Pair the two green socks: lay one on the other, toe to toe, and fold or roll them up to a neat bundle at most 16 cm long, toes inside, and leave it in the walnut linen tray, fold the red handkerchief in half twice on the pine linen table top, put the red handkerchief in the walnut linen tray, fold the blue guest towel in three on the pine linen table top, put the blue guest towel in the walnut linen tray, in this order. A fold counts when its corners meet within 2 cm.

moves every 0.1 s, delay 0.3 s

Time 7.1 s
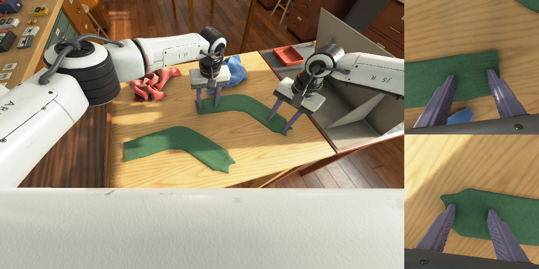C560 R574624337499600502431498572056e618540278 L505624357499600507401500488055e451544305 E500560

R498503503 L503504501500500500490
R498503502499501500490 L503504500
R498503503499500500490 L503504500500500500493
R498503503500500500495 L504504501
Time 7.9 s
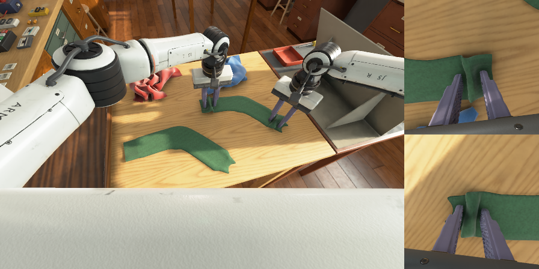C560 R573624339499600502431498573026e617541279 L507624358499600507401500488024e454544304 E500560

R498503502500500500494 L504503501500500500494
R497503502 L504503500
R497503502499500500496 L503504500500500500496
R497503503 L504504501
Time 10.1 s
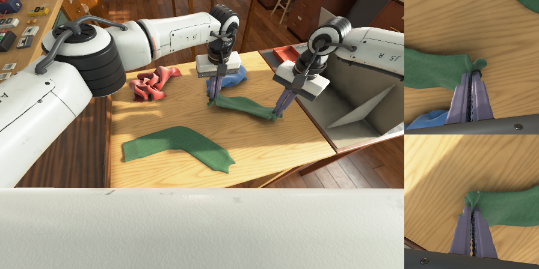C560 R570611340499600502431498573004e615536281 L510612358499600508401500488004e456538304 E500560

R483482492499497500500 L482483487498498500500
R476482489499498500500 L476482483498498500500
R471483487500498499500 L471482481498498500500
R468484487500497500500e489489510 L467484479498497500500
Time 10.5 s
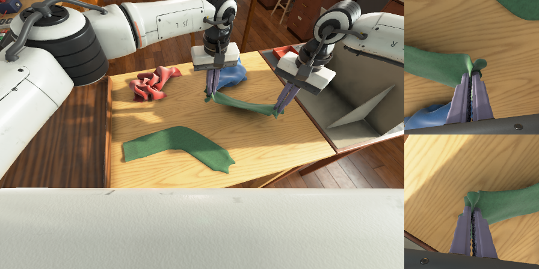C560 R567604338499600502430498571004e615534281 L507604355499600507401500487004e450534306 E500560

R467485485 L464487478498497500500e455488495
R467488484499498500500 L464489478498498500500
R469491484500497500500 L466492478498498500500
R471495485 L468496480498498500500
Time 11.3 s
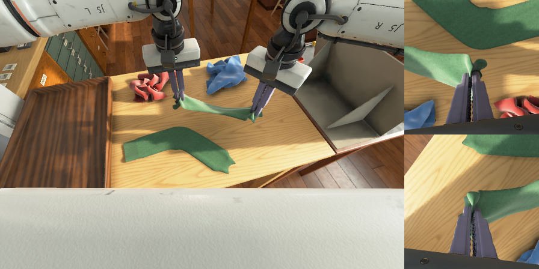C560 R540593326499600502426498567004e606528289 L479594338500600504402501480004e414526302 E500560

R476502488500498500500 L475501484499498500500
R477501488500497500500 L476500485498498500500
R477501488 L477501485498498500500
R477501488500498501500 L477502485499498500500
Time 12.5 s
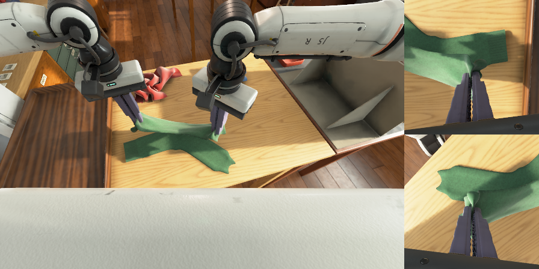C560 R511596312499600501420498560004e584528301 L449596318501600501404501471004e383528283 E500560

hold
hold
hold
hold
R500501501 L500501501
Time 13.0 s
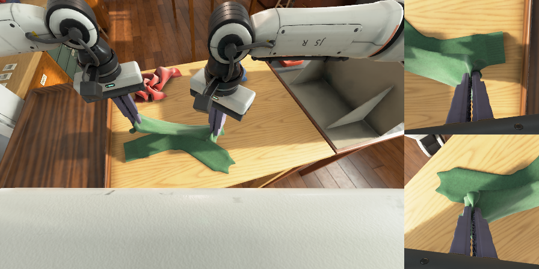C560 R510596311499600502420498560004e583529301 L449596318500600500404500471004e383527283 E500560

R501505504 L500505504
R501509507 L501509508
R501511508 L501511508
R501511506 L500511505
R501510503 L499510502
R501509501 L500510501
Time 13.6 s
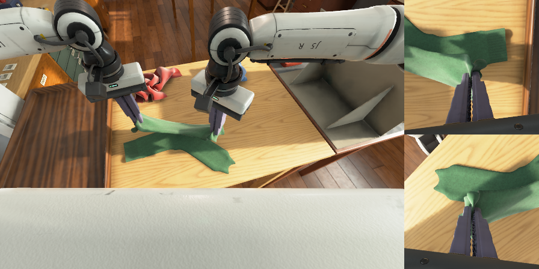C560 R510598314499600501420498560004e583530301 L449599320500600500404500471004e383528284 E500560

R501509499 L500510498
R500509496 L500510495
R498509492 L499509491
R497509489 L498509489
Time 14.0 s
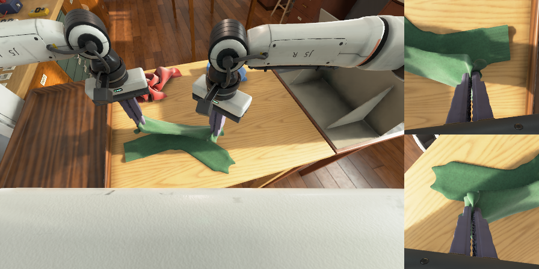C560 R511603315499600501420498560004e583532301 L449603321500600500404500471004e384530285 E500560

R498510489 L498510488
R499511490 L498510489
R499511491 L499510491
R498511492 L500511492
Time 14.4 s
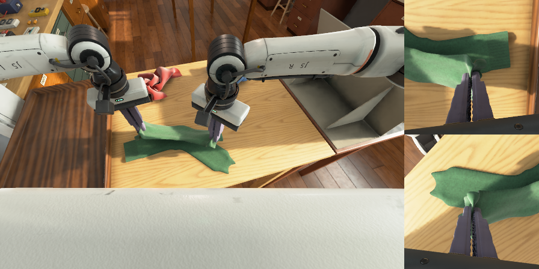C560 R510607311499600502420498560004e583534302 L448608317500600500404500471004e383532283 E500560

R498512492 L500513493
R498513492 L499513494
R499513494 L499512495
R500512496 L499511495
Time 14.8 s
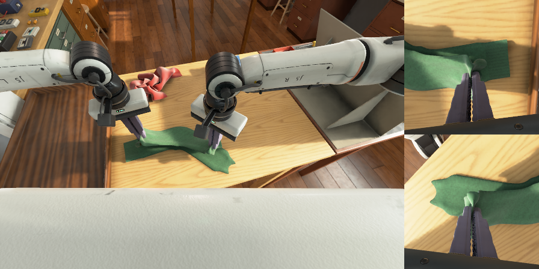C560 R509612307499600502420498560004e582537302 L448612313500600500404500471004e381534282 E500560

R500510497 L499511497
R499510498 L499510498
R499510498 L500510499
R500509499 L500509500
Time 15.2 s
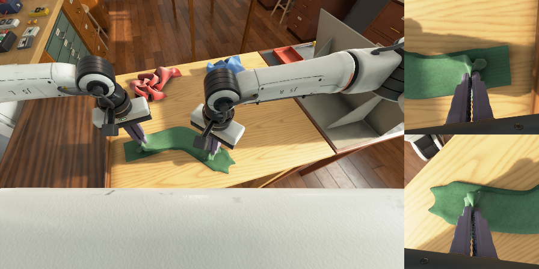C560 R509617305499600502420498560004e582540302 L448618311500600500404500471004e381537281 E500560

R501508500 L500509500
R501507500 L499508499
R500505500 L499505499
hold
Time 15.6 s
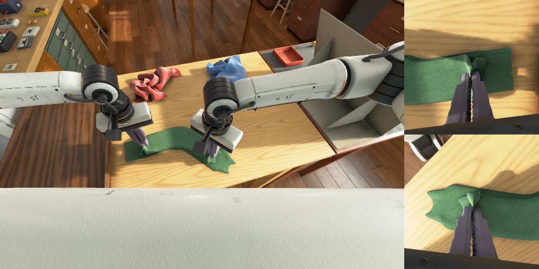C560 R509621304499600502420498560004e581542302 L448622310500600500404500471004e381539281 E500560

hold
hold
R500500500500500500514 L500500500500500500514
R500500500500500500509 L500500500500500500509
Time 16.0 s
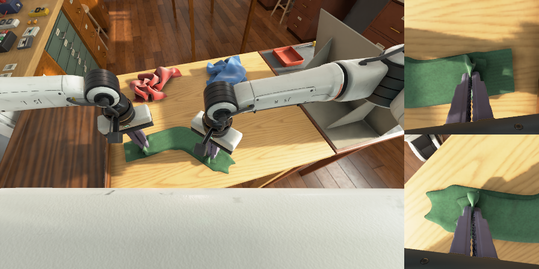C560 R509623304499600502420498560004e581544301 L447624310500600500404500471004e381540281 E500560

R502500499 L498500500
R503500498500500500516 L497500499500500500516
R504501498 L497500498e498496498
R504501498500500500509 L497500499500500500514
R504500497 L496500499
R504500497500500500507 L496500498500500500507
R504500498 L496500498
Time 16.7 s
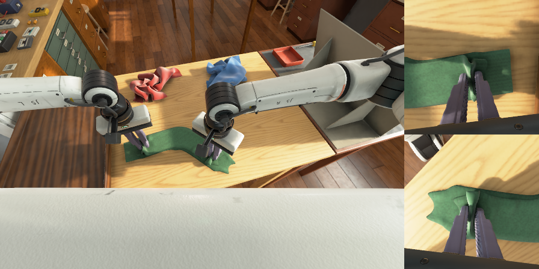C560 R510623304499600502420498560019e582544301 L446624310500600500404500471019e380539280 E500560

R503501498500500500508 L496501499500500500508
R503501498 L496501499
R503500497500500499507 L496500498500500500507
R503500497 L496500498
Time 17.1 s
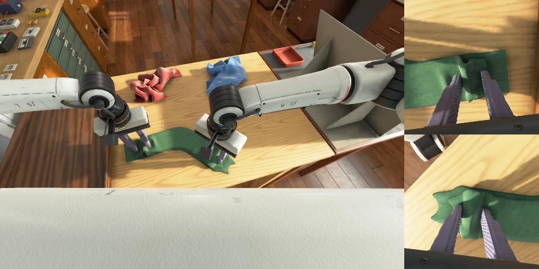C560 R512624303498600502420498560034e584544301 L445624309500600501404500471034e379539279 E500560

R503500498500500500507 L496500499500500500507
R504500498 L496500499
R504500498 L496500499
hold
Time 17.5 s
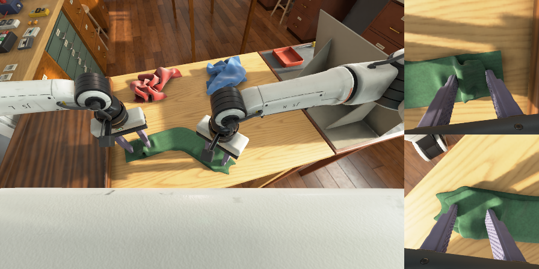C560 R513624301499600502420498560049e585544300 L443624309500600501404500471049e378539277 E500560

hold
hold
L500494500
L500488499
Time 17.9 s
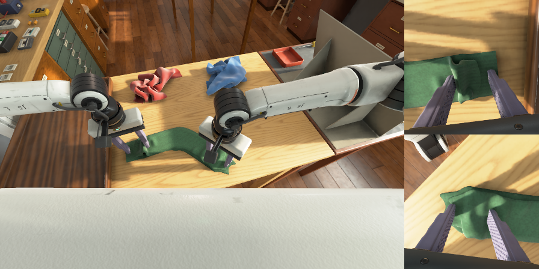C560 R514624301499600502420498560056e586544300 L441624308500600500404501471056e377539276 E500560

L499486499
L500488500
L500491501
L500494500500500500487
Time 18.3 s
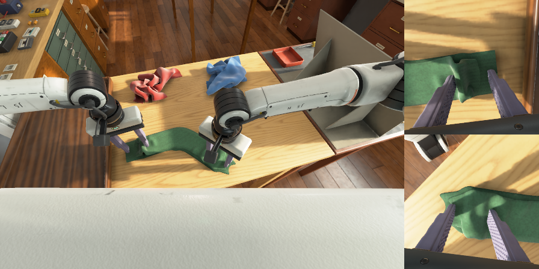C560 R514624301499600502420498560056e586544300 L441622308500600501404500471056e376538276 E500560

L501496501
L503497501500500500475
L505498502
L507498503500500500462
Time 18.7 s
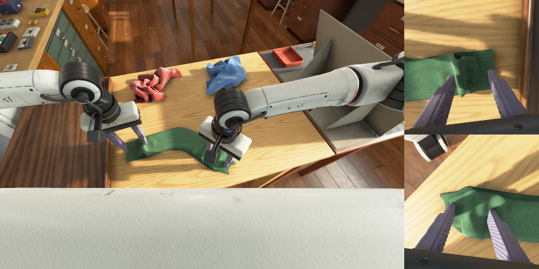C560 R514624301499600502420498560056e586544300 L441618308500600501404501471056e376536275 E500560

L509499504
L510500503
hold
L502500500
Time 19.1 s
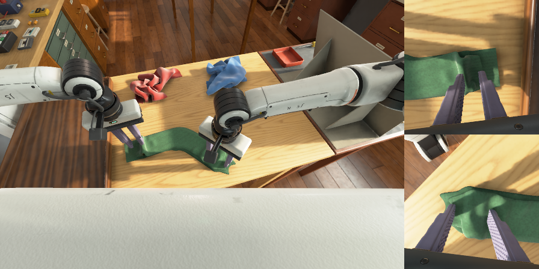C560 R514624301499600502420498560056e586544300 L443617309500600501404501471018e377536277 E500560

hold
hold
L500504500500500500505
L500508500500500500503
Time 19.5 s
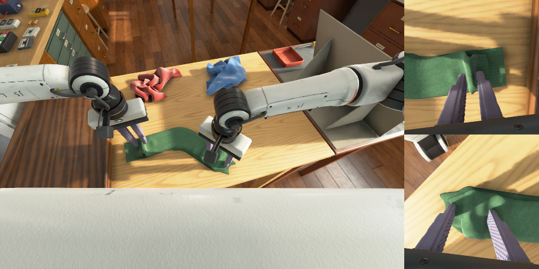C560 R514624301499600502420498560056e586544300 L446616310500600501404500471018e379536279 E500560

L499510501
L499510501500500500505
L500509500
L500509499500500500504
L500510499
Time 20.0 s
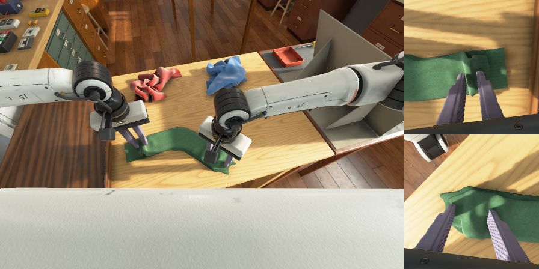C560 R514624301499600502420498560056e586544300 L446619310500600501404500471021e379538279 E500560

L500509499
L500506499
hold
hold
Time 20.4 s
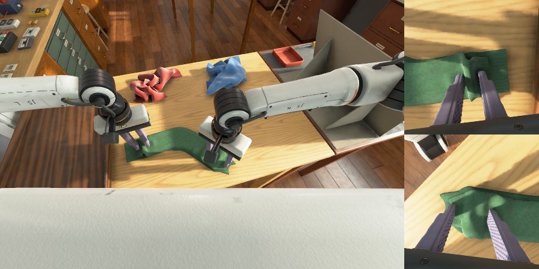C560 R514624301499600502420498560056e586544300 L446623310500600500404500471025e380540280 E500560

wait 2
L499501499500500500506
L497501499500500500511
L496501499
L496501499499500500517
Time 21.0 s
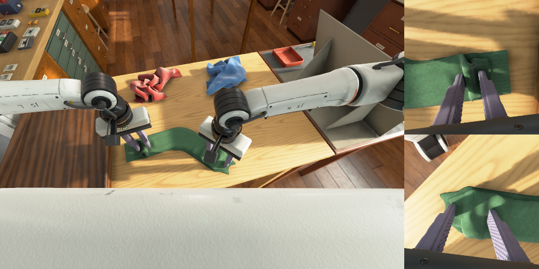C560 R514624301499600502420498560056e586544300 L446625310500600501404501471025e380540280 E500560

L496501498
L496501499500500500506
L496501499
L497501499500500501505
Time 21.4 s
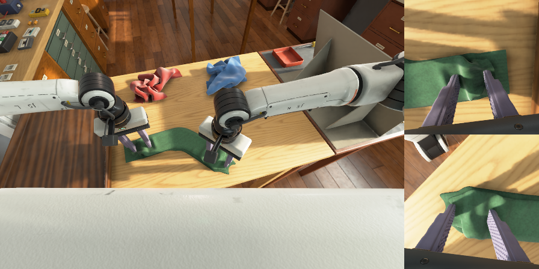C560 R514624301499600502420498560056e586544300 L444625309501600500404501471042e379540279 E500560

L497501499
L497501499500500500506
L496501499
L496501499
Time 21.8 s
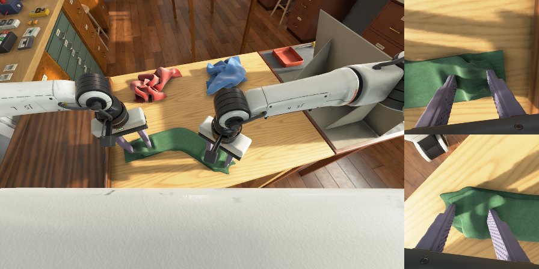C560 R514624301499600502420498560056e586544300 L443625309500600501404500471053e378540278 E500560

hold
hold
hold
hold
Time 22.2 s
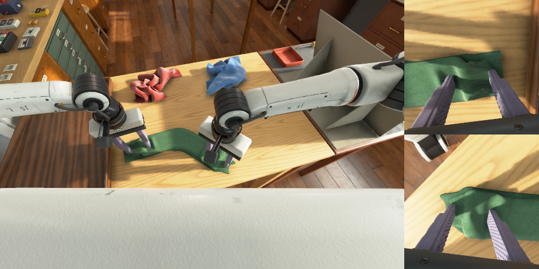C560 R514624301499600502420498560056e586544300 L442625308501600501404501471059e377540276 E500560

R500501500 L499494500
R500502499 L499487499
R500503499 L500484500
R500503500 L501484500e500490501
R500503500 L500484500
R500502500499500500493 L499485500500500500506
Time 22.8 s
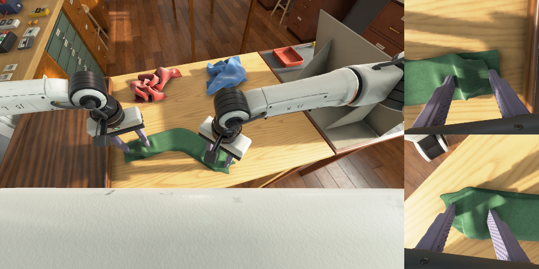C560 R514624301499600502420498560056e586544300 L442622308500600501404501471059e376539276 E500560

R499502500 L499486500
R498502501500500500490 L498486500500500500511
R498502502 L496486500
R498503502500500499490 L494485501499500500506
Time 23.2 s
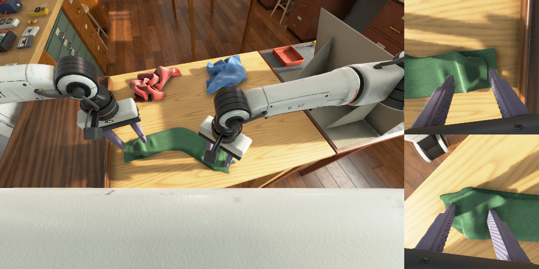C560 R514624301499600502420498560056e586544300 L441614308500600501404501471059e375534275 E500560

R497503502 L491485499
R498503501499500500495 L488486498500500500506
R497503502 L486486498
R498503502500500500493 L485486499500500501505
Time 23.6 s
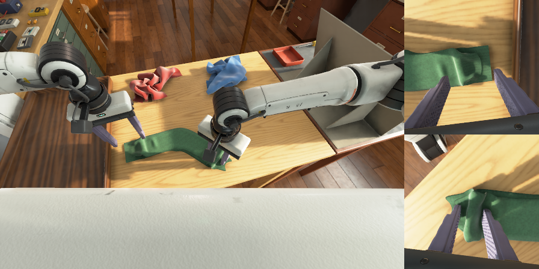C560 R513624301499600502420498560036e585544300 L440608308501600500404501471076e374532273 E500560

R497503502 L483486498
R498503501500500499494 L481486498500500500506
R497503502 L479486498
R498503501499500500494 L477486499499500500506
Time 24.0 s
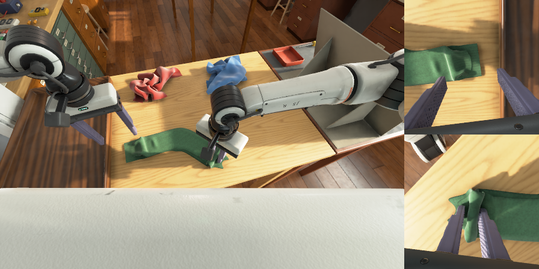C560 R512624302498600502420498560024e584544300 L434601307500600501404500471087e371530268 E500560

R497503502 L475486500
R498503502500500500495 L475486500500500501505
R497503502 L473487499
R497503502 L471487499500500500506
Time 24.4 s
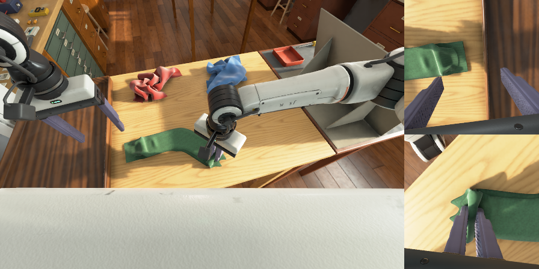C560 R511624303499600502420498560013e583544301 L425595307501600501404501471099e367529259 E500560

R497503502 L469487499
R497503502 L470488499
L482493499
hold
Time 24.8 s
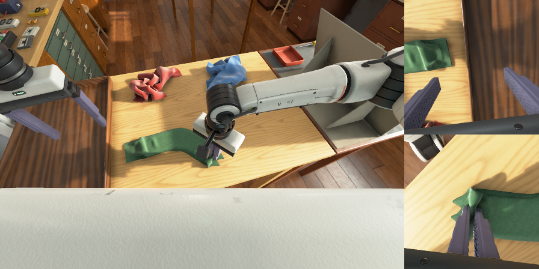C560 R510624303499600502420498560008e582544301 L413589306501600501404501471110e363530250 E500560

hold
hold
hold
hold
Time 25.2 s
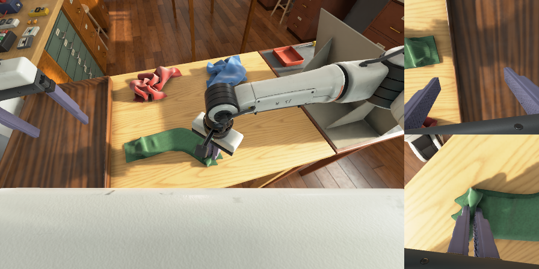C560 R510624304499600502420498560008e582544301 L405586306501600501404501471110e362530245 E500560

R499497501500498500500
R497492501500497500500
R496489501500496500500
R497487501500496500500
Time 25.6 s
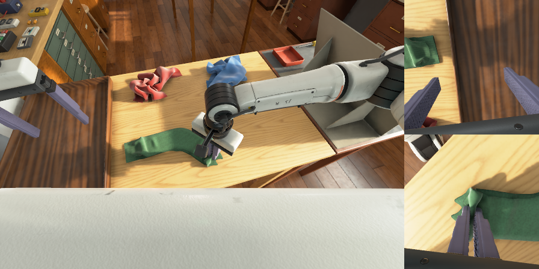C560 R510624304499600502420498560008e582544301 L405586306500600501404500471110e362530245 E500560

R498487501500496500500
R498487501500496500500
R498487500500496500500
R498488500500496500500
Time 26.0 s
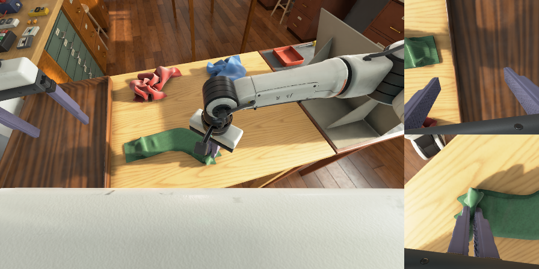C560 R508619304499600501417498555007e581542302 L405586306500600501404500471110e362530245 E500560

R499492500
hold
R500500500
hold
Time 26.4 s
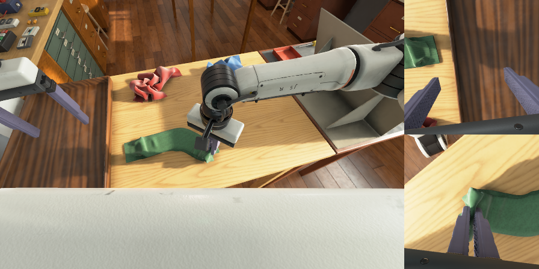C560 R507614305498600502414498550007e580538302 L405586306500600501404500471110e362530245 E500560

R499500500499499500500
R496495500500497500500
R493489501500495500500
R491486501500494500500
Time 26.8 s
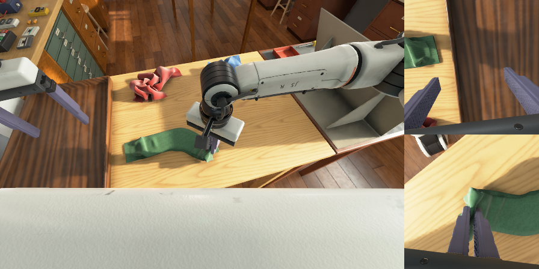C560 R507613305499600501413498550007e580538302 L405586306500600501404500471110e362530245 E500560

R490487501500495500500
R489488502500495500500
R489489502500494500500
R487489502500494500500
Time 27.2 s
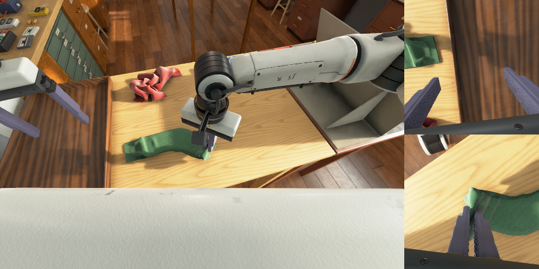C560 R504608305498600501410498543007e578536303 L405586306500600501404500471110e362530245 E500560

R486489501500494500500
R485489501500494501500
R484490501501494501500
R482490501501494502500
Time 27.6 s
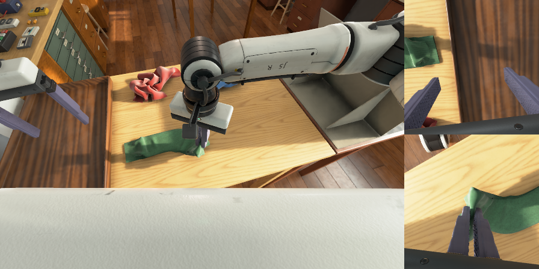C560 R498603306498600501406498535007e573534304 L405586306500600501404500471110e362530245 E500560

R479490501500494502500
R479491502500494502500
R479493502501493502500
R480494502501493502500
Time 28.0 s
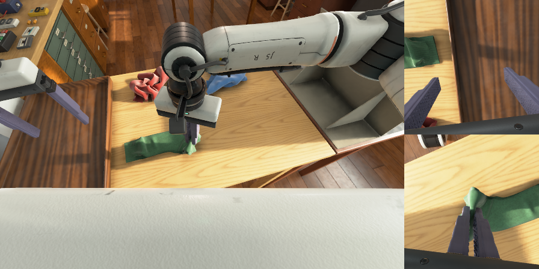C560 R491599306496600501404496527007e567532305 L405586306500600501404500471110e362530245 E500560

R480496503500494502500
R480499503500494502500
R480501502500493503500
R480502503501493504500
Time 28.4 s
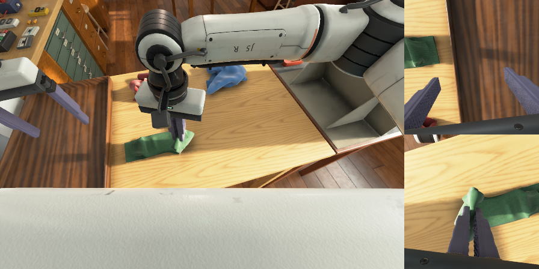C560 R481596307494600501402494517007e560530306 L405586306500600501404500471110e362530245 E500560

R480504504501493503500
R480505503500493503500
R480506502500493503500
R481507502500493503500
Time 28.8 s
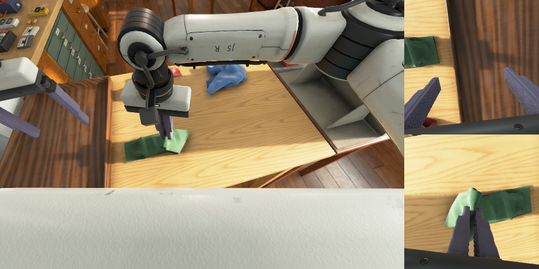C560 R472596309490599501401490507007e554532305 L405586306500600501404500471110e362530245 E500560

R482508503500493504500
R482510503500493504500
R481512502500493504500
R481515502500493504500
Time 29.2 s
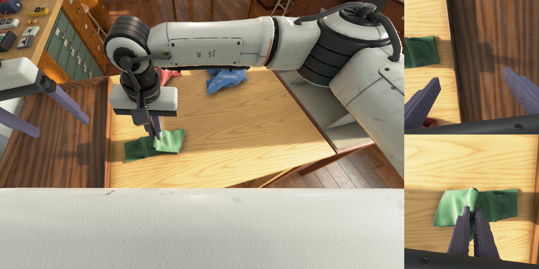C560 R464599310486599499401486496007e548534305 L405586306500600501404500471110e362530245 E500560

R482518502500492504500
R485518502500492504500
R487517502500493504500
R491516502500494503500
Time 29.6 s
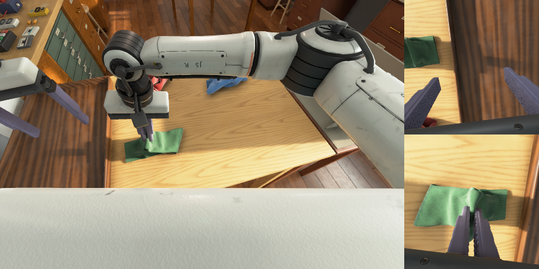C560 R455605311480598497403480486007e543538304 L405586306500600501404500471110e362530245 E500560

R493515501500496502500
R495513501500496501500
R496513501500496501500
R498512501500497501500
